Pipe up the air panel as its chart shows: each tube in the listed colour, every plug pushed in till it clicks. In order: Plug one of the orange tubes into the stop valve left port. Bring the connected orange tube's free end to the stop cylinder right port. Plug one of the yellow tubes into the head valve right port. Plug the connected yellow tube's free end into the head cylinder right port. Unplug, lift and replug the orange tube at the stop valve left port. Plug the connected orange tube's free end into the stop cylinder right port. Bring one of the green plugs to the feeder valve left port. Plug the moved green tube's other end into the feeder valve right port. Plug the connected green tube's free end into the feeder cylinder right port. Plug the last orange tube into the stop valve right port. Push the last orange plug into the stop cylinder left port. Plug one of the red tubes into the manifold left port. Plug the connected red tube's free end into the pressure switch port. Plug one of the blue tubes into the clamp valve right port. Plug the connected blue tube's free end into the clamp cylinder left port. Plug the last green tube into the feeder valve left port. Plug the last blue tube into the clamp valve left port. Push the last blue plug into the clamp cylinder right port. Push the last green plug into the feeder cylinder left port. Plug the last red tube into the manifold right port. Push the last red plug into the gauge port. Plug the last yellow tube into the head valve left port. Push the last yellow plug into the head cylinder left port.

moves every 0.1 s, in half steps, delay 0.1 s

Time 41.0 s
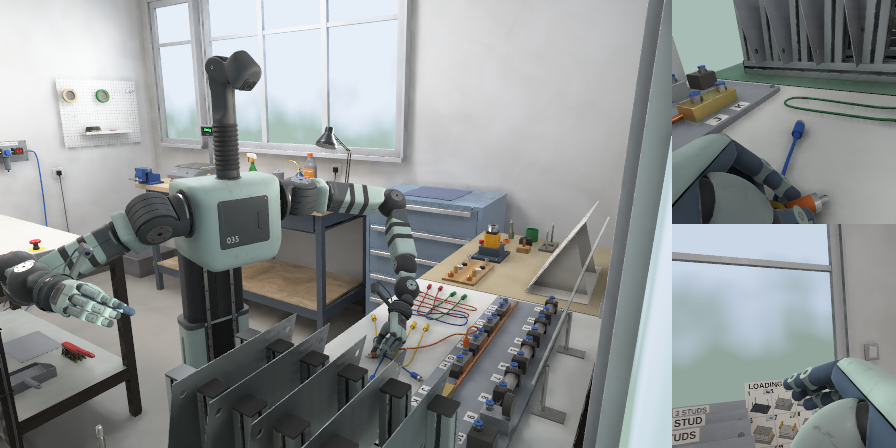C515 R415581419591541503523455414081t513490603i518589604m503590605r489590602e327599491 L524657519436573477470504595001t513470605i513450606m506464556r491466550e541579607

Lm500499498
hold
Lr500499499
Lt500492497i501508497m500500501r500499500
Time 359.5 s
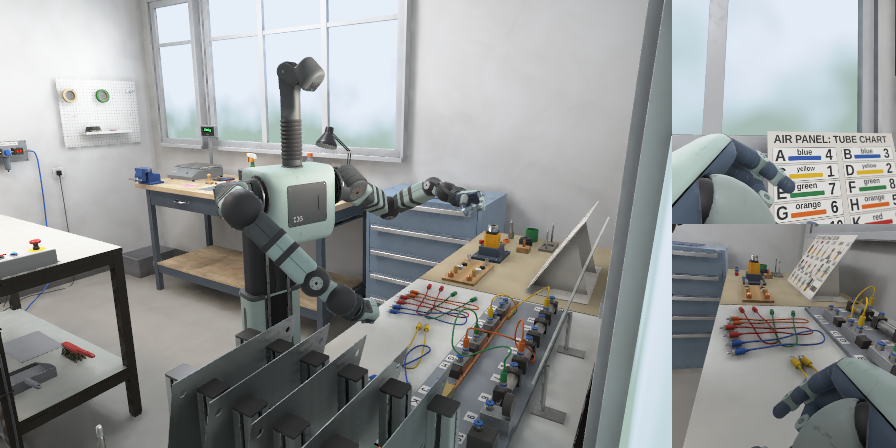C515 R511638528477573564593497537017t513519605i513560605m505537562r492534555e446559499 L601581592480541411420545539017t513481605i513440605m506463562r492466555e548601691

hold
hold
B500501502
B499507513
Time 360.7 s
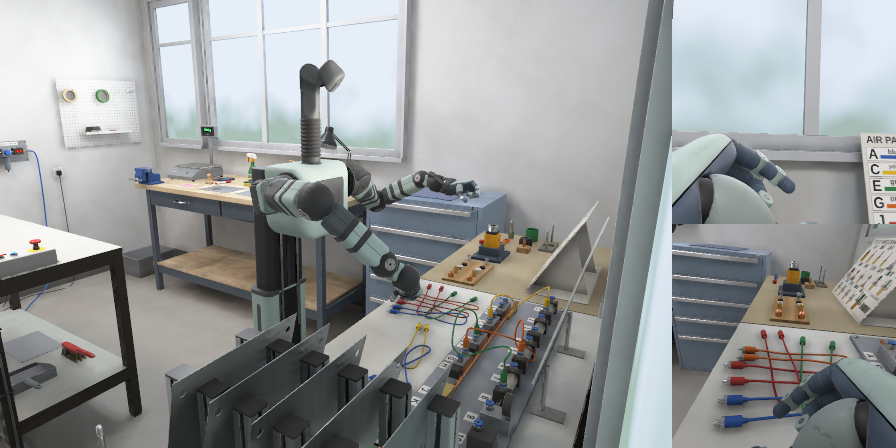C515 R544638563461573556580498559017t513519605i513560605m505537562r492534555e487559517 L615582648503541409413545518017t513481605i513440605m506463562r492466555e537601728

B500506512
B501512523
B502521540
B502529554
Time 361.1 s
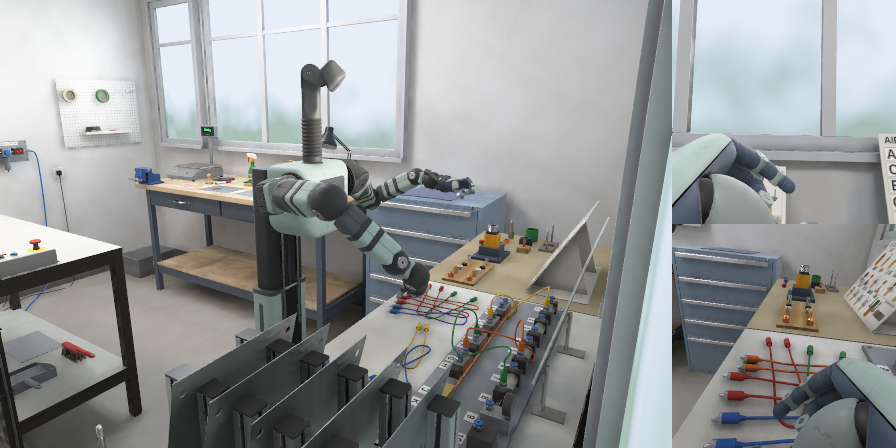C515 R550638571457573554576497565017t513519605i513560605m505537562r492534555e502559525 L615581659510542410412546512017t513481605i513440605m506463562r492466555e532601740

B502533561
B502532560
B501528553
B501520540
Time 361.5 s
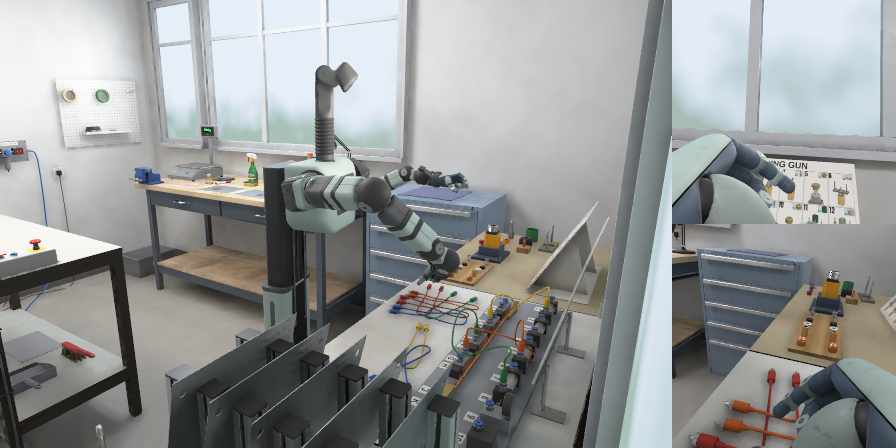C515 R568638597449573545565498576017t513519605i513560605m505537562r492534555e523559540 L618582696524541412411545497017t513481605i513440605m506463562r492466555e523601757

B501511522
hold
hold
R500500497
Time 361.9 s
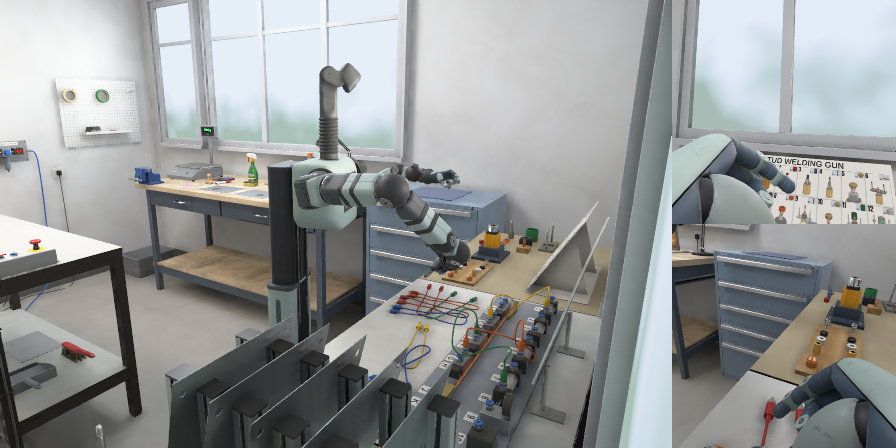C515 R574638609446573541558498581017t513519605i513560605m505537562r492534555e534559549 L615581711530541414411545490017t513481605i513440605m506463562r492466555e517601766

hold
hold
hold
hold
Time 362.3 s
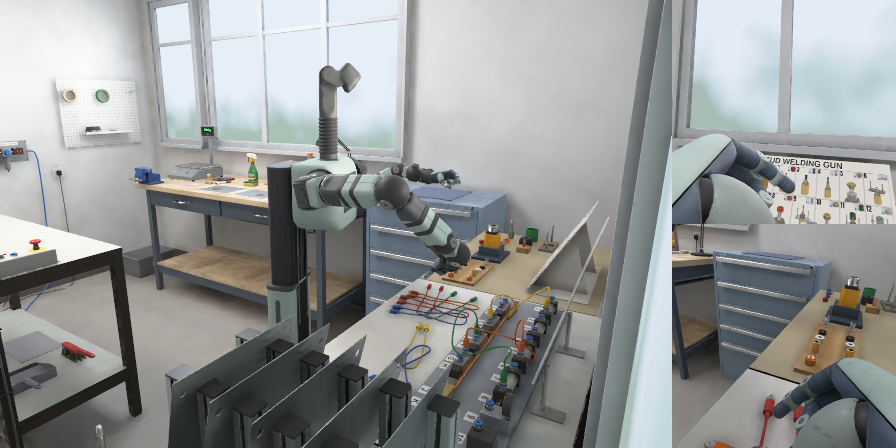C515 R574638609446573542559498581017t513519605i513560605m505537562r492534555e534559549 L616581710530541414411545491017t513481605i513440605m506463562r492466555e517601765

hold
hold
hold
L497498500
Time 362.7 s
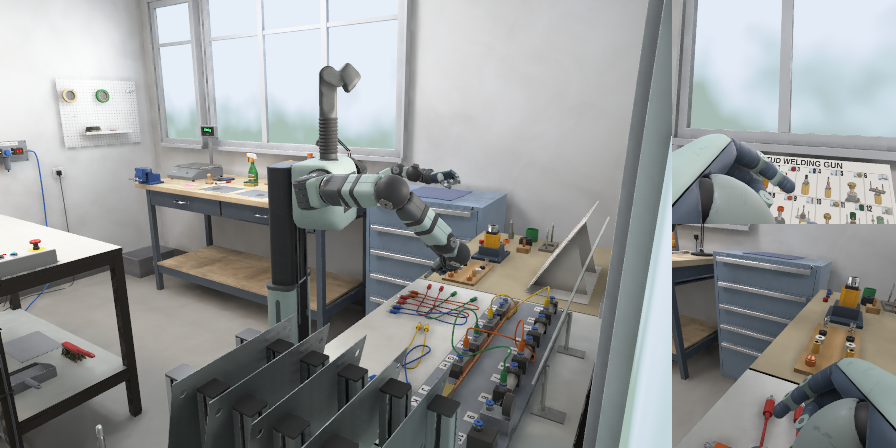C515 R574638608446573542559497581017t513519605i513560605m505537562r492534555e534559549 L616581710530541414411545491017t513481605i513440605m506463562r492466555e517601765

hold
R496506499
R495532496
R496554495500502500500
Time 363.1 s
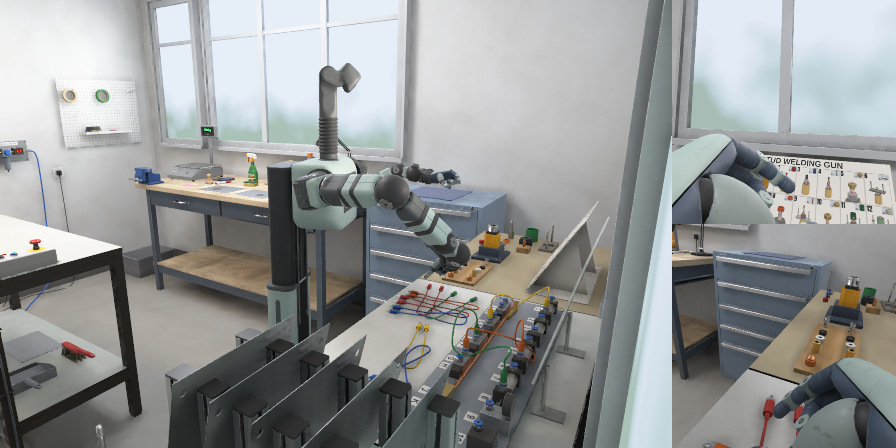C515 R574639609446573542559497581017t513519605i513560605m505537562r492534555e534559549 L616581711530541414411545491017t513481605i513440605m506463562r492466555e517601765

R496556495
R498542496
R498522499
hold
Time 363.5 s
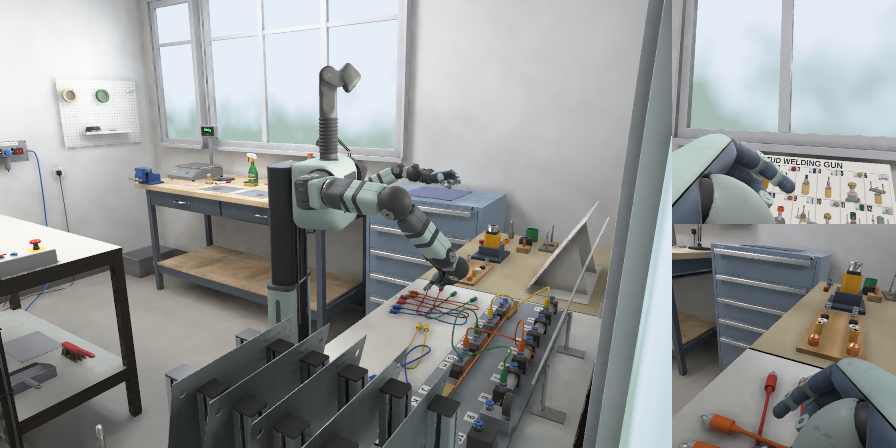C515 R574650608446573542559498580017t513519605i513560605m505537562r492534555e536567551 L616581710530541414411545491017t513481605i513440605m506463562r492466555e517601765

hold
hold
hold
hold
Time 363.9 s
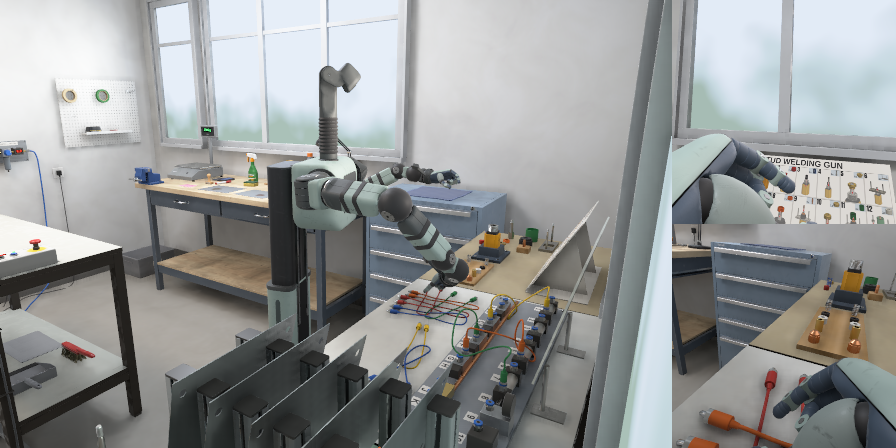C515 R574650608446573542559498580017t513519605i513560605m505537562r492534555e536568551 L616581711530541414411545491017t513481605i513440605m506463562r492466555e517601765

hold
hold
hold
hold
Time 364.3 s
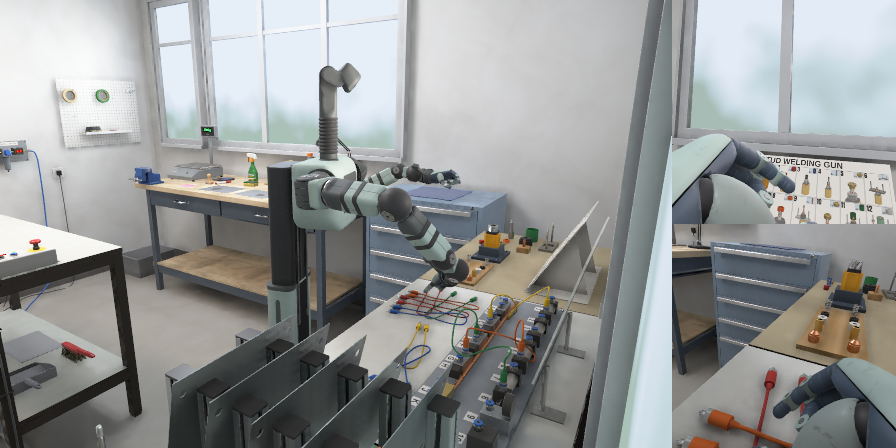C515 R574650608446573542559498580017t513519605i513560605m505537562r492534555e536568551 L616581711530541414411545491017t513481605i513440605m506463562r492466555e517601765

R485502513500498500500t500503500i500497500
R474506531500494500500t501508498i501493499
R469510537501494498500t500503500i500499500
R470514535501494498500i499500500
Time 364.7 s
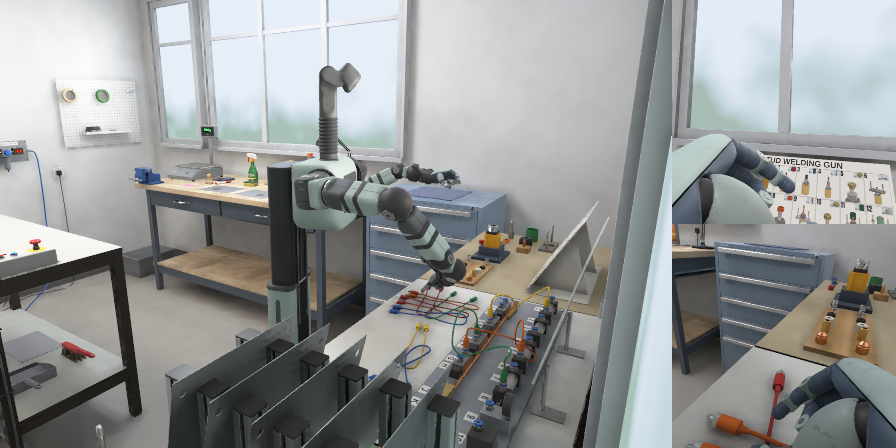C515 R571651611445573541558498582013t513522605i513557605m505537562r492534555e537567552 L616581710530541414411545491017t513481605i513440605m506463562r492466555e517601765

R474522531500494500500i499501500
R480528523500496500500
R487528513
R494520505
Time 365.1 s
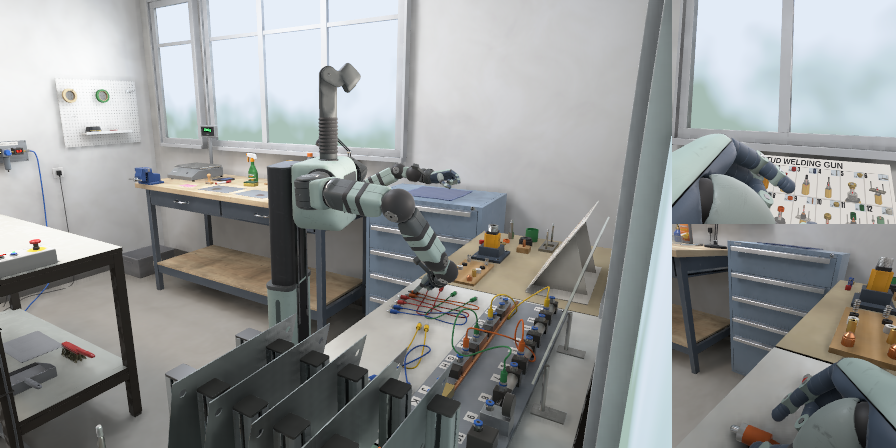C515 R566657618444573539554497584012t513522605i512556605m505537562r492534555e539571555 L616581711530541414411545491017t513481605i513440605m506463562r492466555e517601765

R497510500
hold
hold
Rt498500499
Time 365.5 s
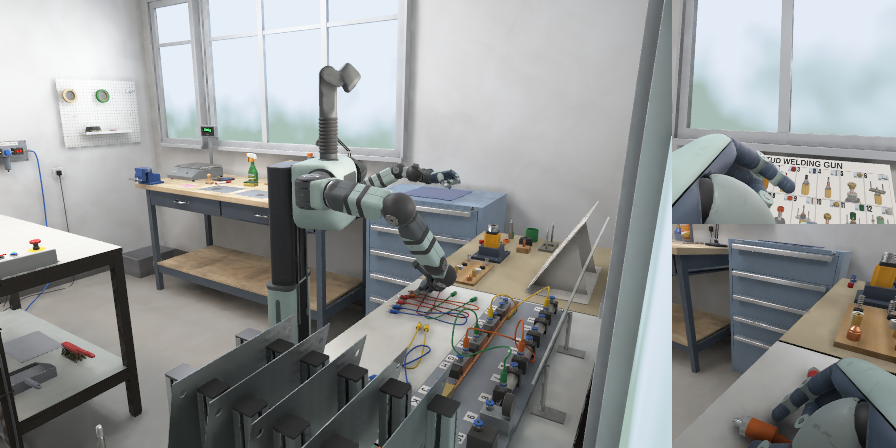C515 R566658619444573539554497584012t514522605i512556605m505537562r492534555e540572555 L616581710530541414411545491017t513481605i513440605m506463562r492466555e517601765

hold
hold
Rt497500500
hold
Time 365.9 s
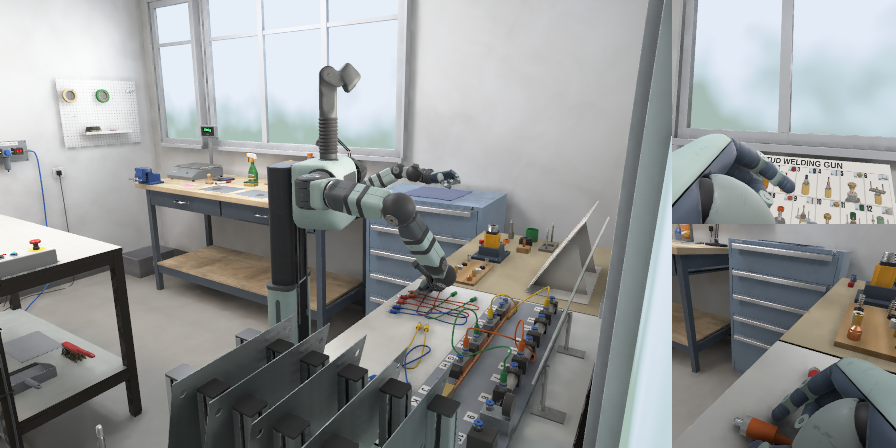C515 R566659619444573539554497584012t514522604i512556605m505537562r492534555e540572555 L616581711530541414411545491017t513481605i513440605m506463562r492466555e517601765

hold
R497504498
R495506496t498504500i500497500
Rt498504500i500496500
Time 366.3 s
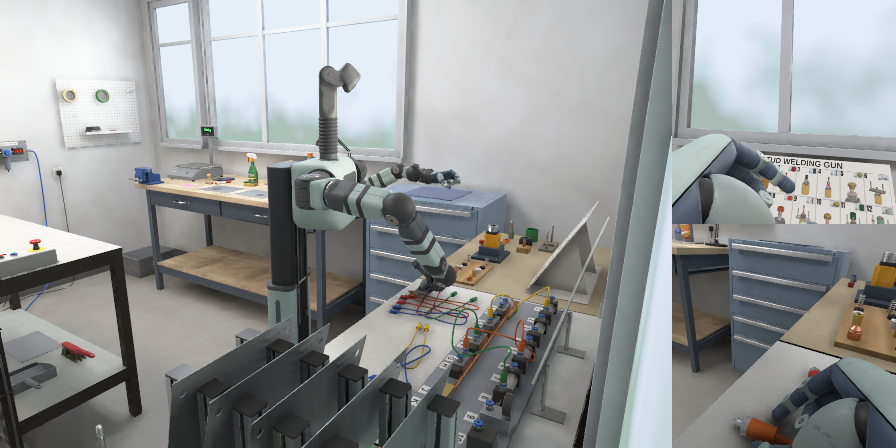C515 R566659619444573539554497584012t514522604i512556605m505537562r492534555e540572555 L616581711530541414411545491017t513481605i513440605m506463562r492466555e517601765

R494506498t498504500
R496506499t498504500i501496500
Rt498504500i501496500
Rt497505500i500496500
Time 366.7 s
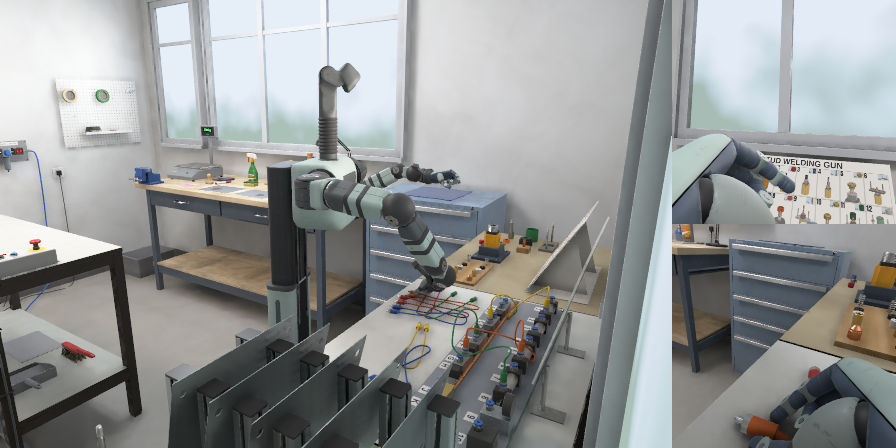C515 R566659619444573539554497584007t515525605i513553605m505537562r492534555e540572555 L616581711530541414411545491017t513481605i513440605m506463562r492466555e517601765

Rt497505500i500495500
Rt497502499i500499499
Rt498508497i501493497m500500499r500500499
Rt498514495i502487495m500500497r500500497
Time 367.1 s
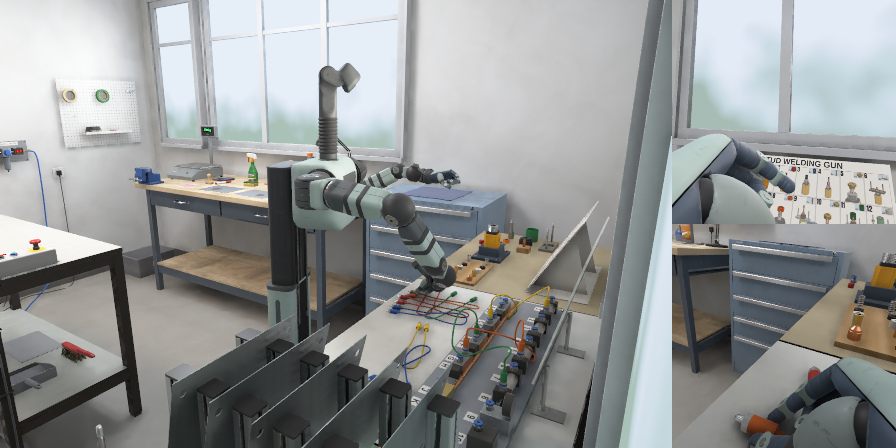C515 R566659619444573539554497584004t516527605i513551606m505537562r492534555e540572555 L616581711530541414411545491017t513481605i513440605m506463562r492466555e517601765

Rt499518493i503484494
Rm500500497
Ri502485494m500500497r500500498
Rt498515494r500500498
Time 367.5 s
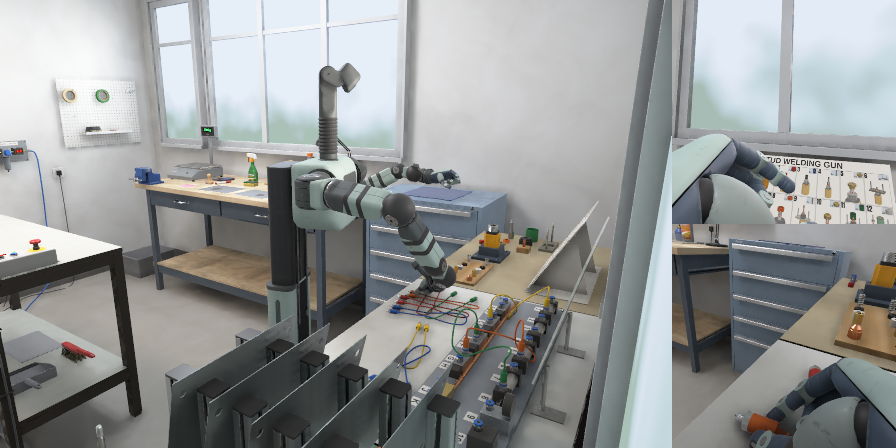C515 R565659619444573539554497584002t516529604i516550605m505537559r492534553e539572555 L616581711530541414411545491017t513481605i513440605m506463562r492466555e517601765

Ri500484493m500500497r500500498
hold
Ri502485494m500500498r500500498
Rt500516494m500500498
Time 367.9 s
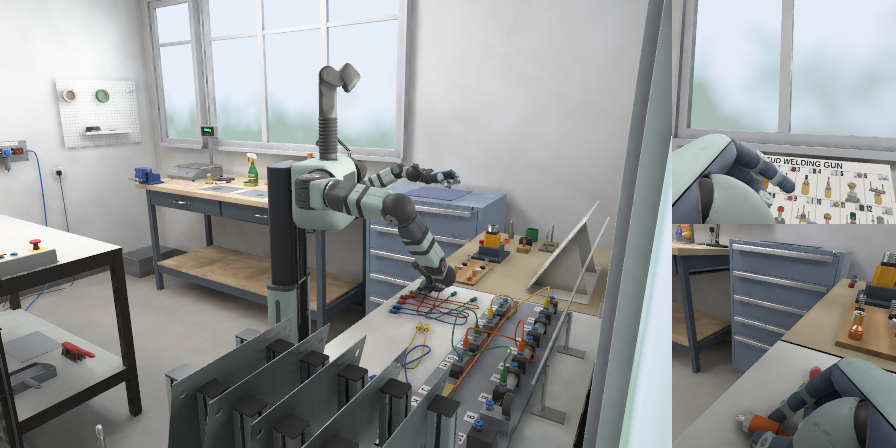C515 R565659619444573539554497584002t515529604i513549605m505537556r492534550e540572555 L615581711530541414411545491017t513481605i513440605m506463562r492466555e517601765

hold
Rm500500498r500501498
hold
hold
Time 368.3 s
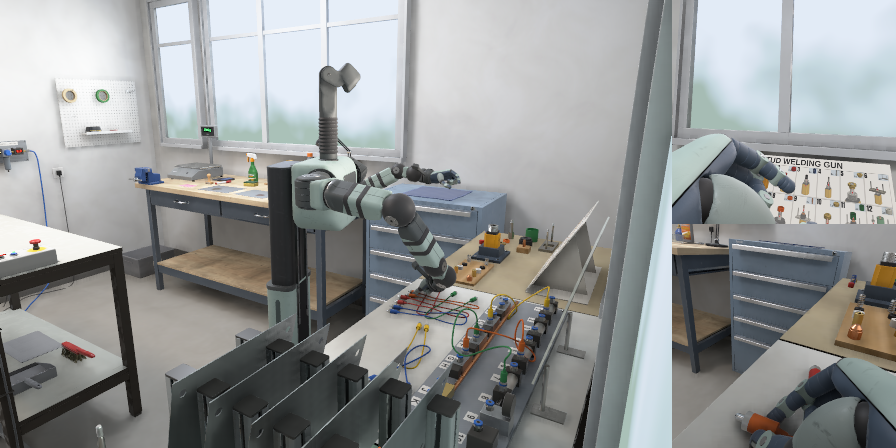C515 R565659619444573539554497584002t516529604i515549605m505537554r492534548e540572555 L616581711530541414411545491017t513481605i513440605m506463562r492466555e517601765

hold
Rm500501499r499501499
hold
hold
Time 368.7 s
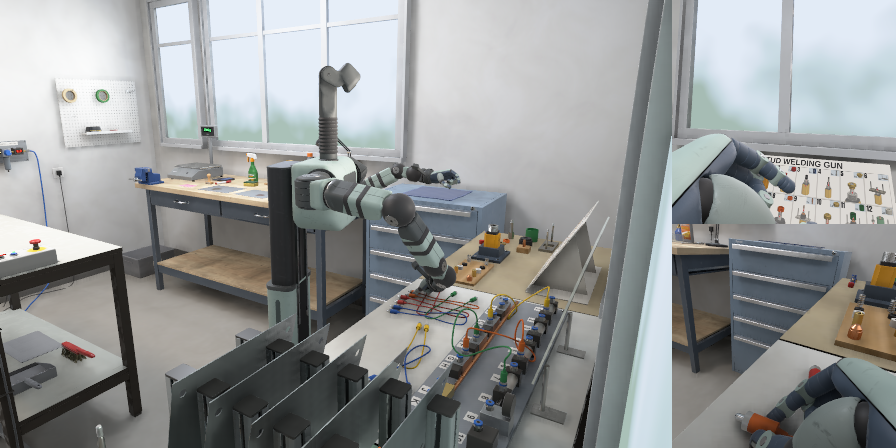C515 R565659619444573539554497584002t516529604i515549605m505537553r492535547e539572555 L616581711530541414411545491017t513481605i513440605m506463562r492466555e517601765

hold
hold
hold
hold
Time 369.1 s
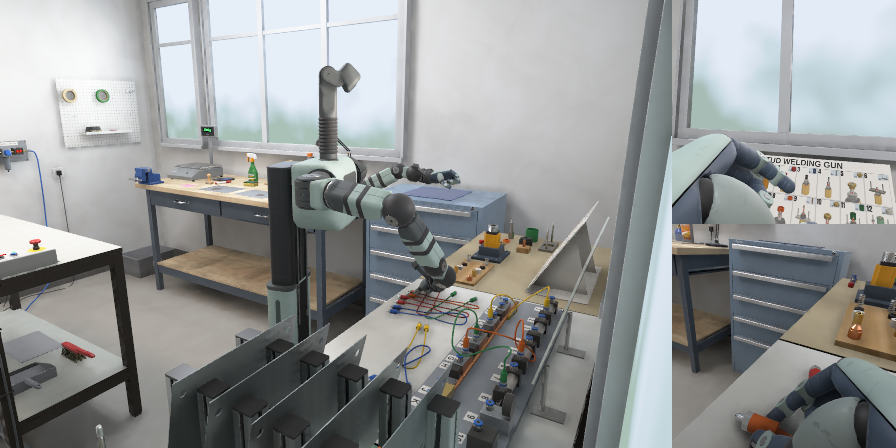C515 R565659619444573539554497584002t516529604i515549605m505538552r491536546e539572555 L616581711530541414411545491017t513481605i513440605m506463562r492466555e517601765

hold
hold
hold
hold
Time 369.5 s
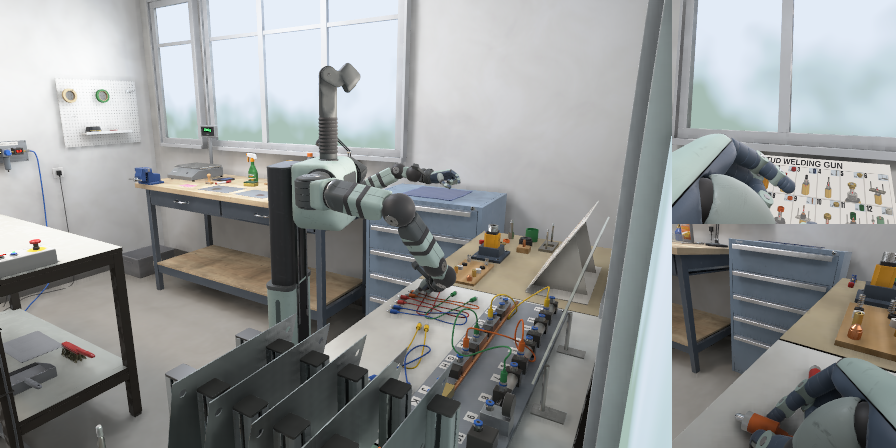C515 R565659619444573539554497584002t516529604i515549605m505538552r491536546e539572555 L616581711530541414411545491017t513481605i513440605m506463562r492466555e517601765

hold
R497498498
R497496498
Rt499513496i501487495
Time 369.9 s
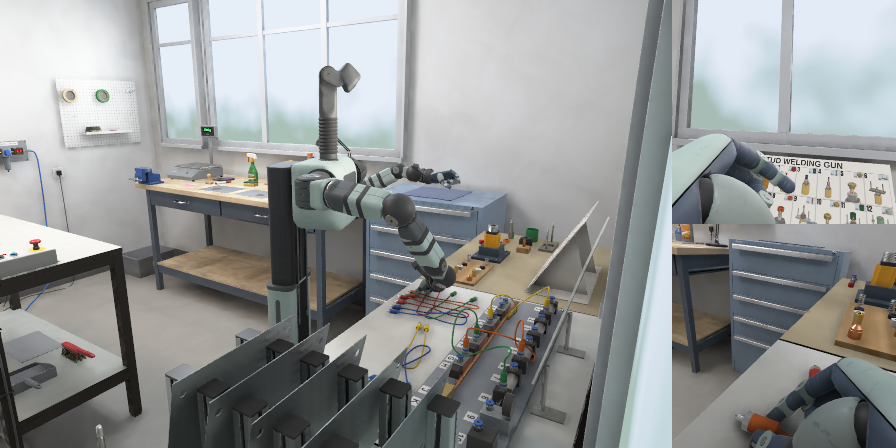C515 R565659619444573539554497584002t516529604i515550605m505538552r491536546e539572555 L616581711530541414411545491017t513481605i513440605m506463562r492466555e517601765

Rt500508498i500492497
Rt500506498i500494498m500500501
Rt500507498r500500501
hold
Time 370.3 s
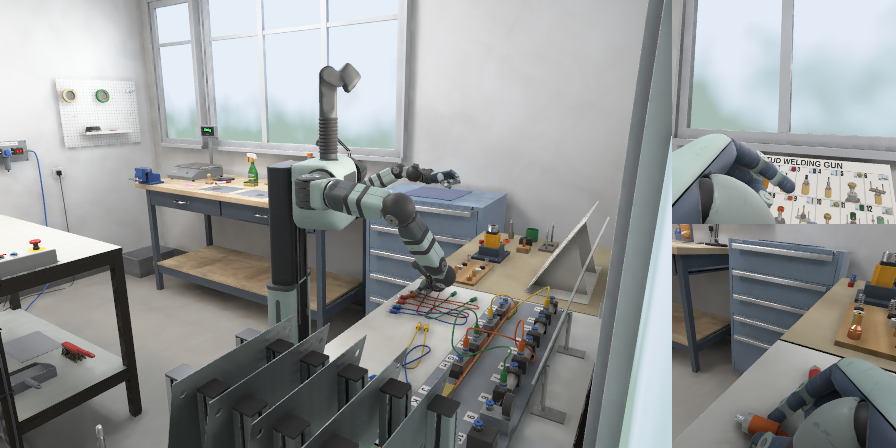C515 R565659619444573539554497584003t515528604i514550605m505538552r491536546e539572555 L616581711530541414411545491017t513481605i513440605m506463562r492466555e517601765

hold
hold
hold
R500486497
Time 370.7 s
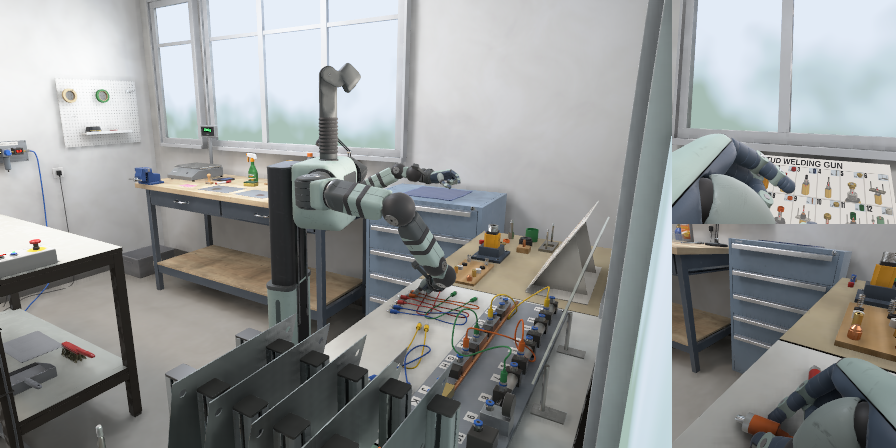C515 R565659618444573539554497584003t515528604i514550605m505538553r491536547e539572555 L616581711530541414411545491017t513481605i513440605m506463562r492466555e517601765

R503468492
R508446489
R514424485500498497500
R519406482499496494500
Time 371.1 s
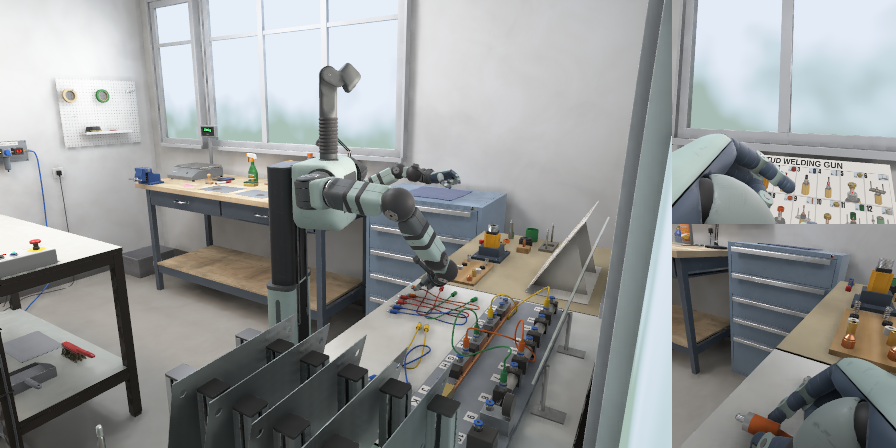C515 R567652617444573539555497584003t515528604i514550605m505538553r491536547e538567554 L616581711530541414411545491017t513481605i513440605m506463562r492466555e517601765

R523398477500496490500
R523396473502496484500
R525396471502494481500
R526396472500494480500e470448487
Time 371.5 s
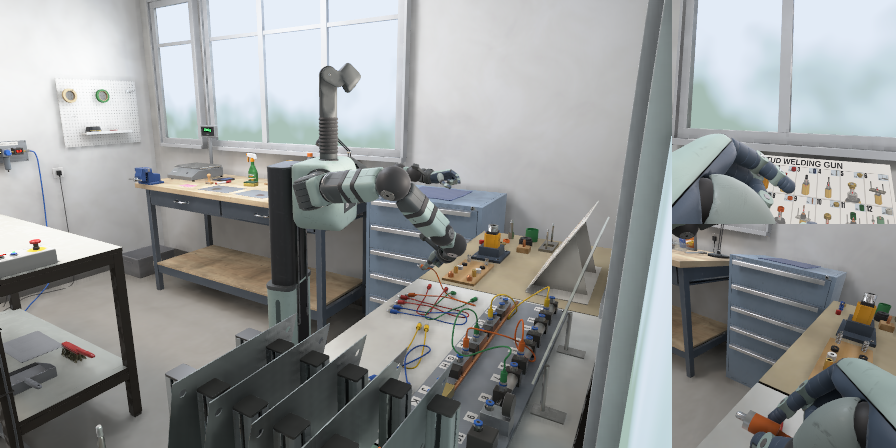C515 R572631612449577538552493585003t515528604i514550605m505538553r491536547e534552550 L616581711530541414411545491017t513481605i513440605m506463562r492466555e517601765

R526396472500494480500
R526396472500494480500
R525396474500492480500
R521394476500492480500
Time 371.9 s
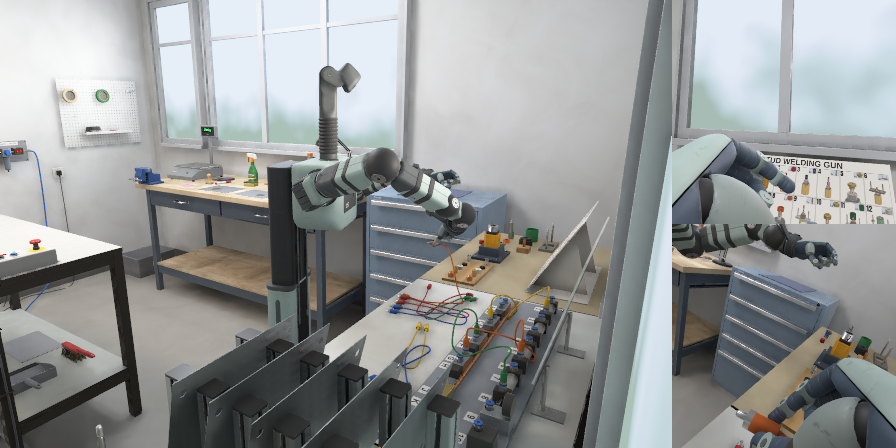C515 R579609606460584535546485587003t515528604i514550605m505538553r491536547e527540548 L616581711530541414411545491017t513481605i513440605m506463562r492466555e517601765

R517394478501494478500t498505499i500496499
R513392483501494478500t498503499i500497499
R509396484500494480500t498495502i499505502m500499509r501498508
R504434491t499498502i500502502
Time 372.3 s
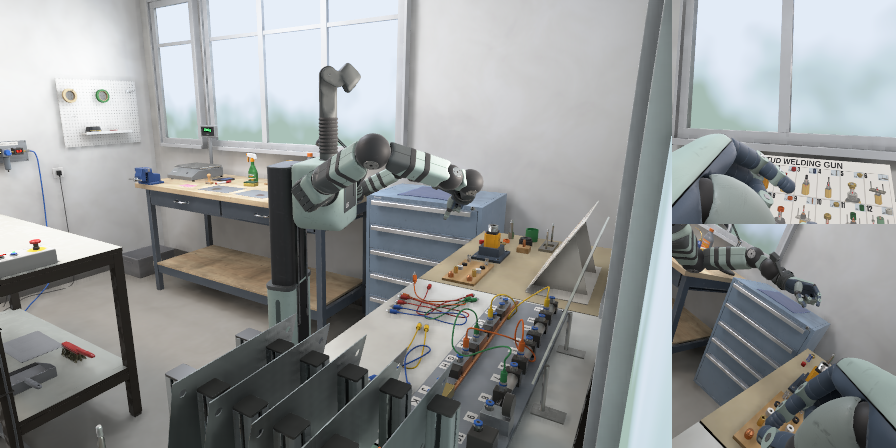C515 R584586602472590534539478590000t514534603i514545603m505538553r491536547e520531548 L616581711530541414411545491017t513481605i513440605m506463562r492466555e517601765

Rt499500502i500500502
Rt500504500i500497500m500500503
R498500499t500505500i501495500
R497498498t501506498i501494498
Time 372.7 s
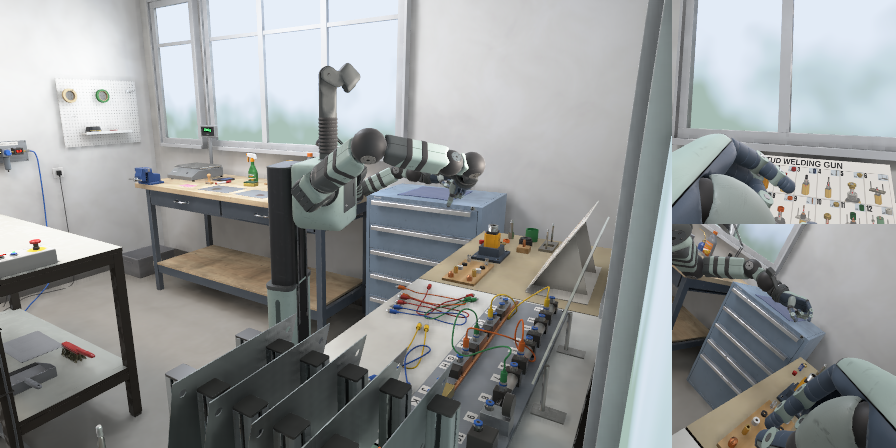C515 R585578601476591533536477590000t513533605i514546606m505537562r492534555e519529548 L616581711530541414411545491017t513481605i513440605m506463562r492466555e517601765

Rt501512495i502487495m500500497r500500498
Rt502519492i503480491
Rt501508498i501494498r500500497
Rt500504499i500499500m500500497
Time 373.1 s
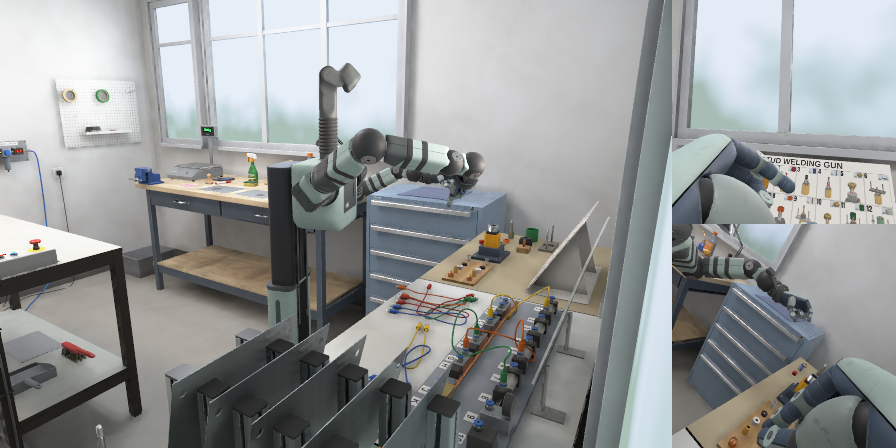C515 R585578601476591533536477590000t512534604i514541605m505537560r492534554e519529548 L616581711530541414411545491017t513481605i513440605m506463562r492466555e517601765

Rt501505498i501497498r500500498
Ri501496498r500501499
Ri501495498
hold
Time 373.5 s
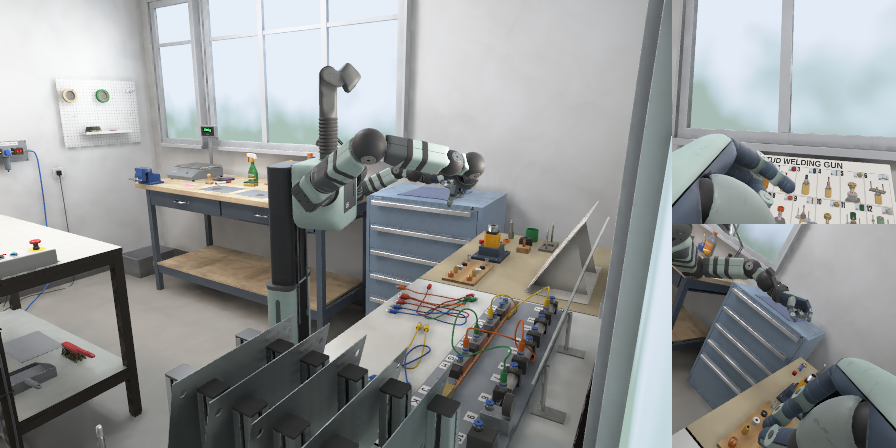C515 R585578601476591533537477590000t512535604i515544605m505537557r492534551e519529548 L616581711530541414411545491017t513481605i513440605m506463562r492466555e517601765

hold
Ri501495499
hold
hold
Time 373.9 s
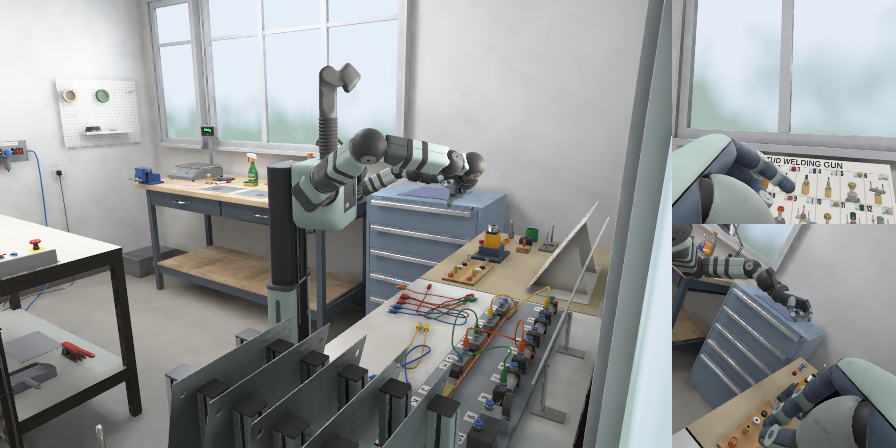C515 R585578601476591533536477590000t512536604i515544606m505537557r492535551e519529548 L616581711530541414411545491017t513481605i513440605m506463562r492466555e517601765

Rt500504498
Ri500496498
hold
Rt501504499
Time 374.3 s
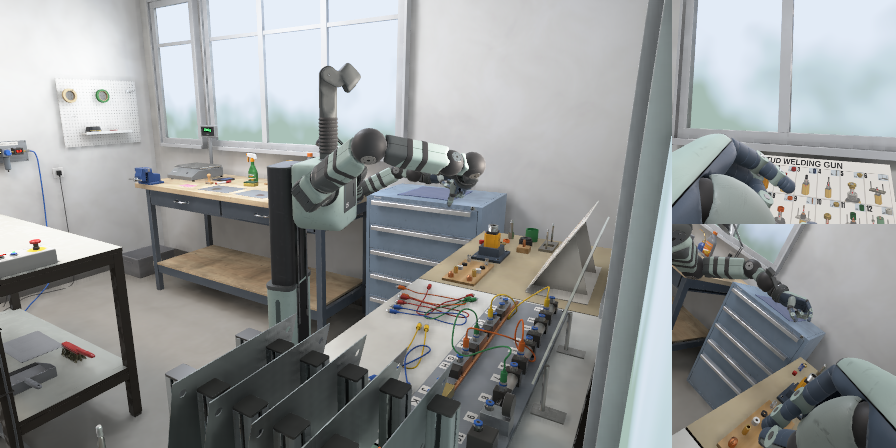C515 R585578601476591533536477590000t512535604i515543606m505537557r492535551e519529548 L616581711530541414411545491017t513481605i513440605m506463562r492466555e517601765

Rt501504499i500499499
Rt501504499m500500501
Rt501503499i500501500m500500502r500499501
hold
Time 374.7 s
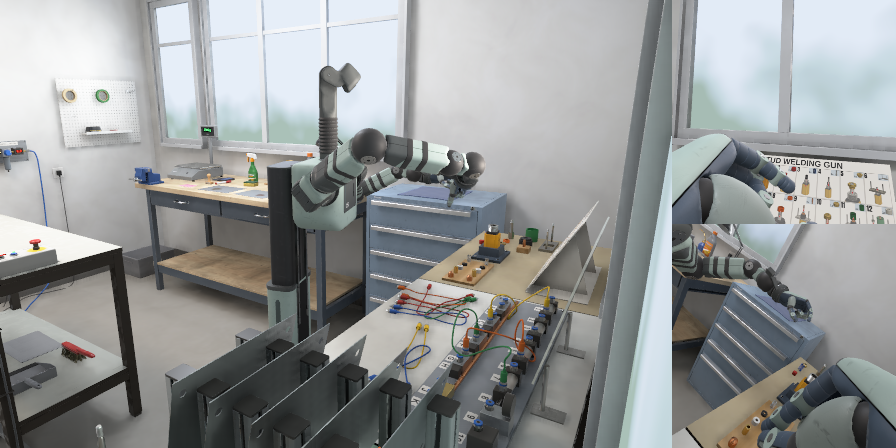C515 R585578601476591533536477590000t511533604i515541605m505537557r492535551e519529548 L616581711530541414411545491017t513481605i513440605m506463562r492466555e517601765

Rm500500502r500499502
hold
hold
hold
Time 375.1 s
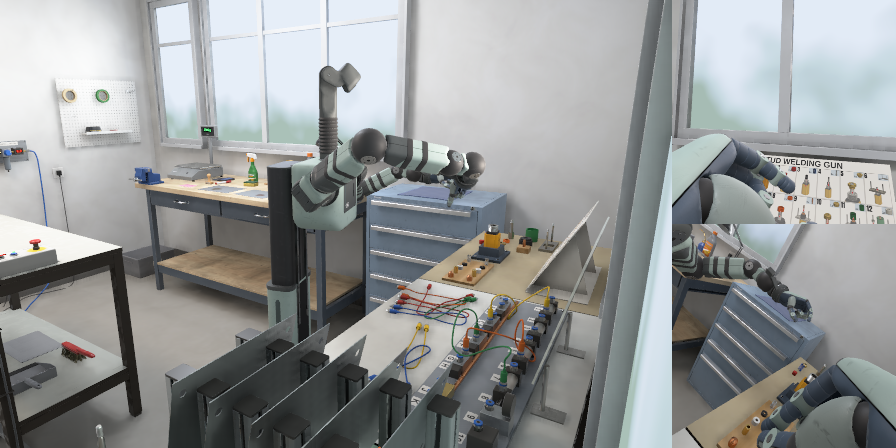C515 R585578601476591533536477590000t511533604i515541605m505537560r492534553e519529548 L616581711530541414411545491017t513481605i513440605m506463562r492466555e517601765

hold
hold
hold
hold
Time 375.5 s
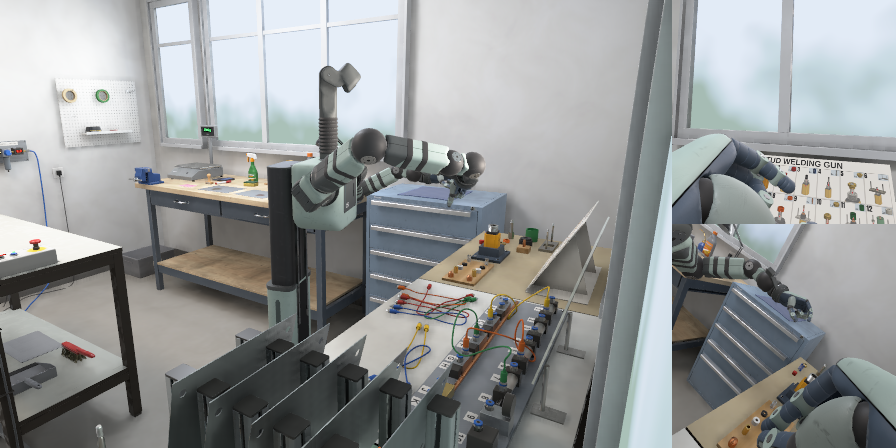C515 R585578601476591533536477590000t511533604i515541605m505537560r492534553e519529548 L616581711530541414411545491017t513481605i513440605m506463562r492466555e517601765

hold
hold
Rr500500499
hold
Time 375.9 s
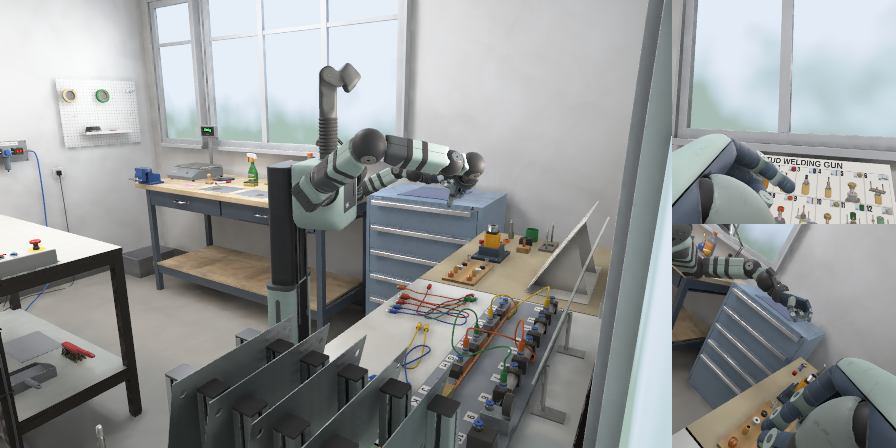C515 R585578601476591533536477590000t511533604i515541605m505537560r492534553e519529548 L616581711530541414411545491017t513481605i513440605m506463562r492466555e517601765

hold
Rt500503498
hold
Rt501504498m500500499
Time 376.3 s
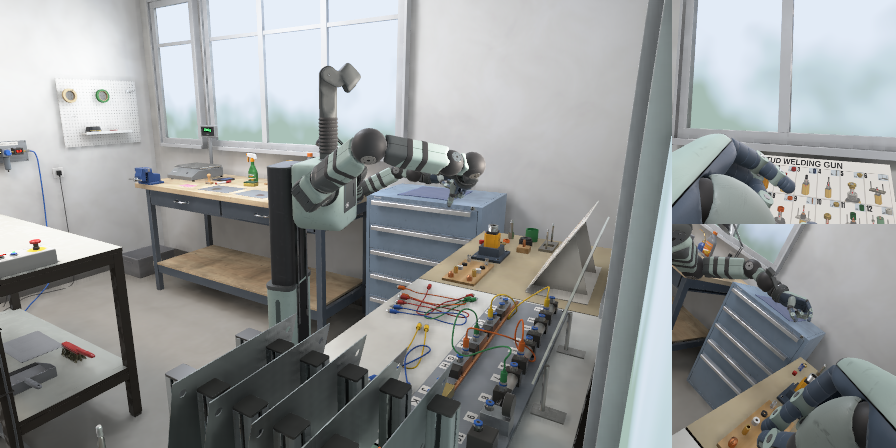C515 R585578601476591533536477590000t511533604i515541605m505537560r492534553e519529548 L616581711530541414411545491017t513481605i513440605m506463562r492466555e517601765

Ri501500499r500501499
Rt501505499m500500498
hold
hold
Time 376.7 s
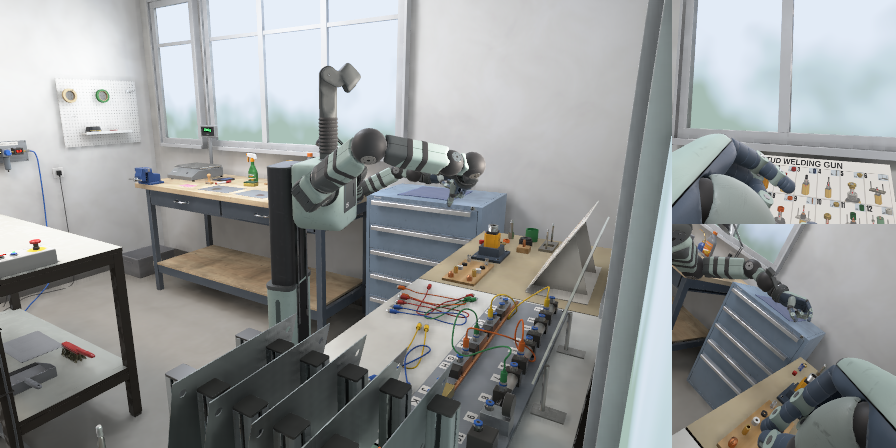C515 R585578601476591533536477590000t511533603i516541605m505537559r492535552e519529548 L616581711530541414411545491017t513481605i513440605m506463562r492466555e517601765

Rm500500499r500500499
Rt501504499i500501500
hold
hold
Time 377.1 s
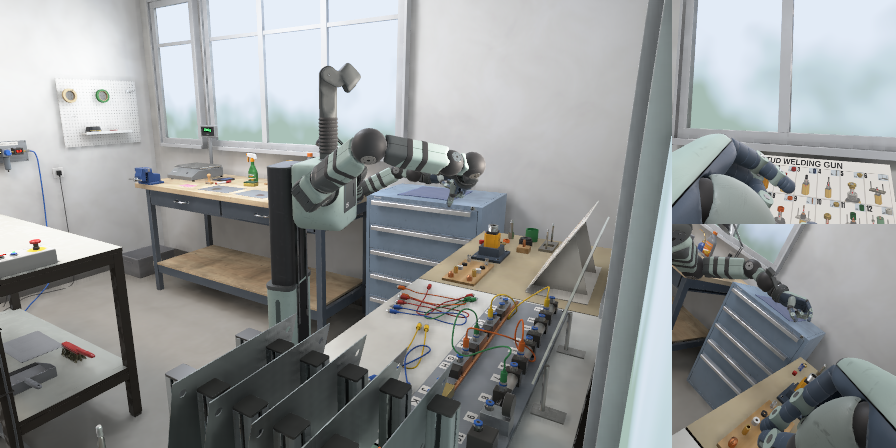C515 R585578601476591533536477590000t511533604i516541605m505537558r492535551e519529548 L616581711530541414411545491017t513481605i513440605m506463562r492466555e517601765

Rt500504498
Rr500500501
hold
hold
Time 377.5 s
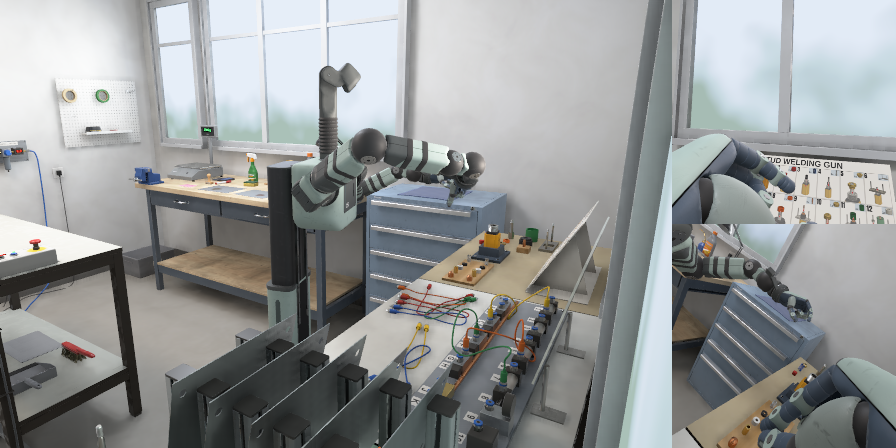C515 R585578601476591533536477590000t511533603i516541605m505537557r492535551e519529548 L616581711530541414411545491017t513481605i513440605m506463562r492466555e517601765

Rr500500499
hold
hold
hold
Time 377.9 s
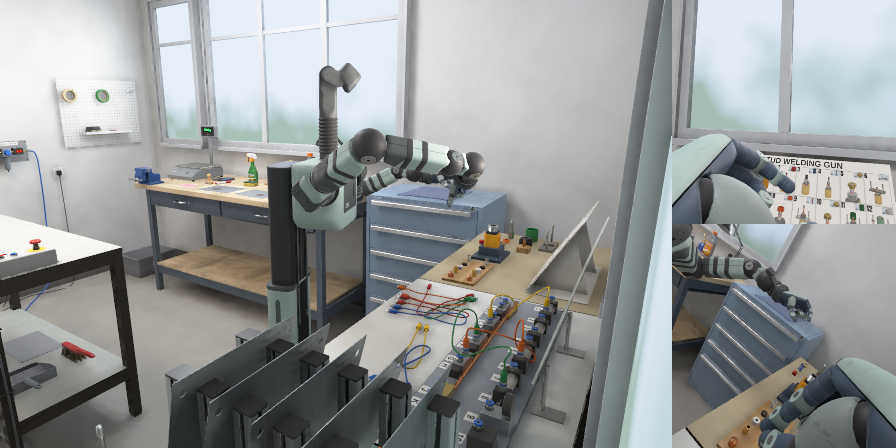C515 R585578601476591533536477590000t511533603i516541605m505537557r492535551e519529548 L616581711530541414411545491017t513481605i513440605m506463562r492466555e517601765

hold
hold
hold
hold
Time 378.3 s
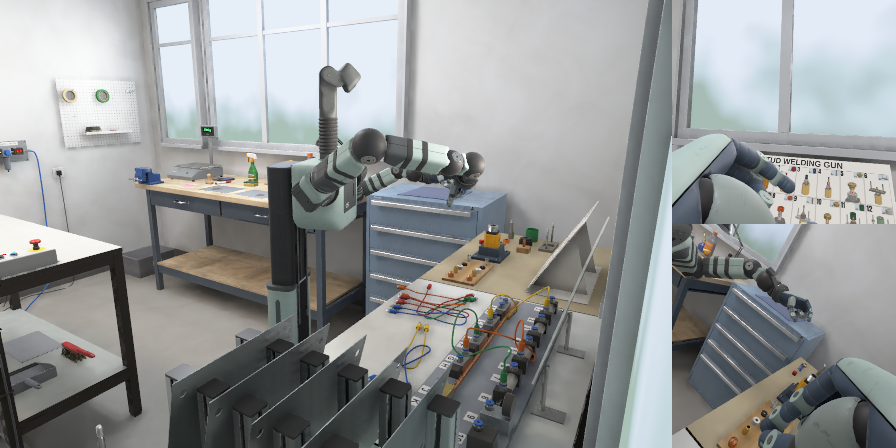C515 R585578601476591533536477590000t511533603i516541605m505537557r492535550e519529548 L616581711530541414411545491017t513481605i513440605m506463562r492466555e517601765

hold
hold
hold
hold
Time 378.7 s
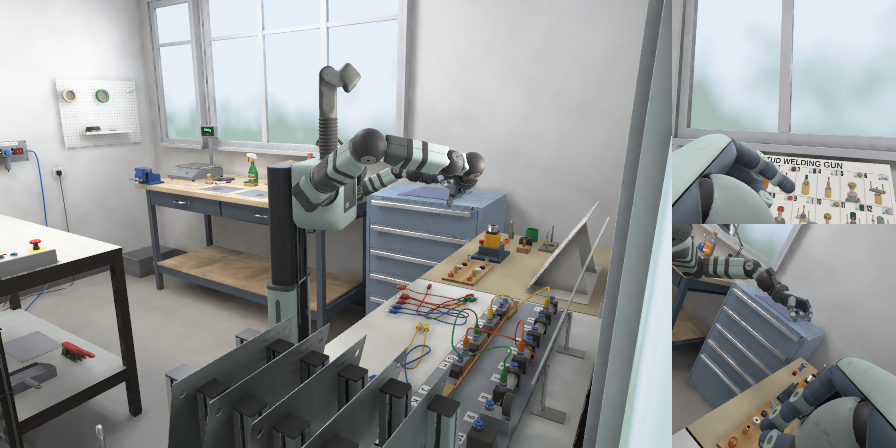C515 R585578601476591533536477590000t511533603i516541605m505537557r492535550e519529548 L616581711530541414411545491017t513481605i513440605m506463562r492466555e517601765

hold
hold
hold
hold
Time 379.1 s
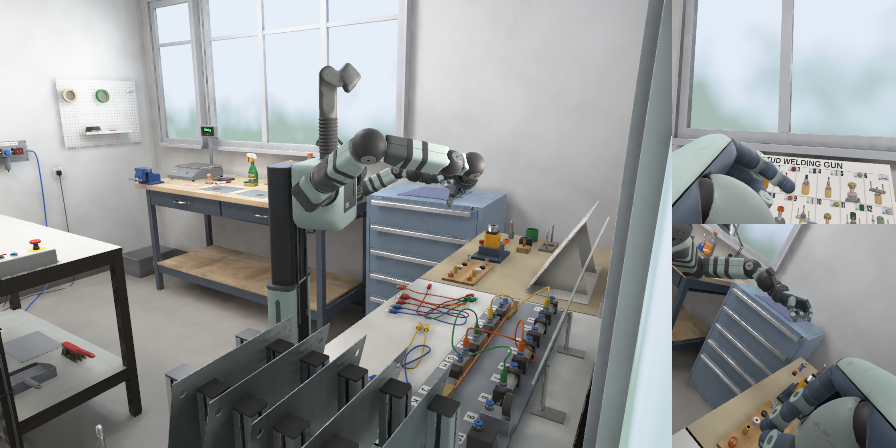C515 R585578601476591533536477590000t511533603i516541605m505537557r492535550e519529548 L616581711530541414411545491017t513481605i513440605m506463562r492466555e517601765

hold
hold
hold
hold
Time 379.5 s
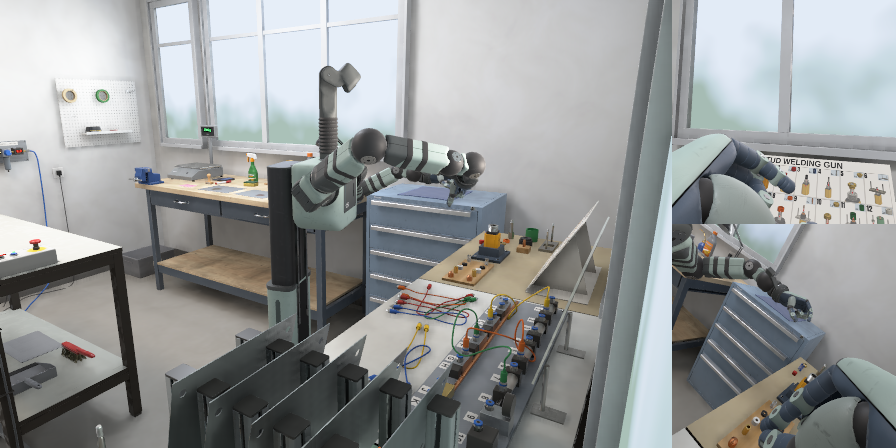C515 R585578601476591533536477590000t511533603i516542605m505537557r492535550e519529548 L616581711530541414411545491017t513481605i513440605m506463562r492466555e517601765

hold
hold
Ri500500499
Ri500500499
